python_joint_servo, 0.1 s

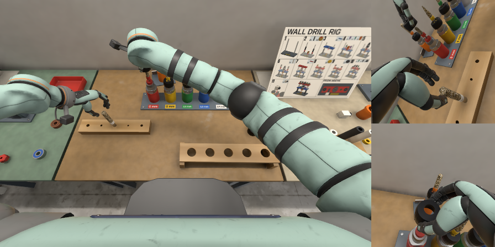R joints 75 1 -50 67 47 -96 129, 575 156 1010, 18 43 -88, 92 -38 0, 38, tips 12 12 104, 20 63 106, 5 63 105. L joints 34 93 -47 126 79 -43 34, 410 307 949, 0 0 -100, -87 50 0, 30, tips 13 -18 105, 20 -60 105, 6 -61 105. Torso joints 285. Base. Head 0 56. Camera 106 3 1395, 49 0 -87, 0 -100 0
right.servo_j([1.310, 0.010, -0.873, 1.169, 0.819, -1.676, 2.252])
right.gripper.move(0.038)
right.move_thumb(0.012, 0.012, 0.104)
right.move_index(0.020, 0.063, 0.106)
right.move_middle(0.005, 0.063, 0.105)
left.servo_j([0.591, 1.623, -0.814, 2.194, 1.373, -0.743, 0.601])
left.gripper.move(0.030)
left.move_thumb(0.013, -0.018, 0.105)
left.move_index(0.020, -0.060, 0.105)
left.move_middle(0.006, -0.061, 0.105)
torso.move(0.285)
base.move(0.000, 0.000, 0.000)
head.move(0.000, 0.979)

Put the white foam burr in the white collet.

right.servo_j([1.313, 0.002, -0.880, 1.153, 0.819, -1.685, 2.245])
right.gripper.move(0.023)
right.move_thumb(0.014, 0.029, 0.101)
right.move_index(0.019, 0.054, 0.104)
right.move_middle(0.005, 0.055, 0.103)
left.servo_j([0.554, 1.573, -0.830, 2.165, 1.294, -0.724, 0.610])
left.gripper.move(0.031)
left.move_index(0.020, -0.061, 0.105)
